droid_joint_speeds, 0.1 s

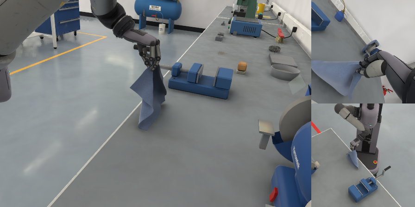R joints 138 24 55 116 81 94 -53, 482 -95 965, 20 -19 -96, 66 -70 28, 0, tips 13 32 105, 21 39 104, 6 38 105, -9 36 47. Torso joints 658. Camera 161 -702 1197, 44 78 -45, 89 -45 8

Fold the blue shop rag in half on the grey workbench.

[0.15, 0.16, -0.18, -0.17, -0.37, -0.15, -0.47, 1.00, 0.000, 0.000, 0.000, 0.000, 0.000, 0.000, 0.000, 0.000, 0.000, 0.000, 0.000, 0.000, 0.000]
